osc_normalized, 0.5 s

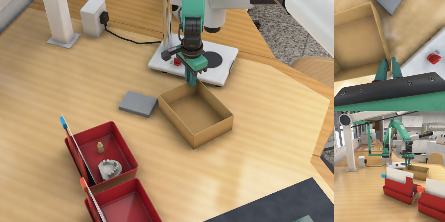R 462 154 958, 0 0 -100, -60 -80 0, 14. Camera 1513 496 2024, -62 -25 -74, -36 93 -1

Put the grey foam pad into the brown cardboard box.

[0.349, -0.180, 0.381, 0.009, -0.029, 0.051, -0.51]
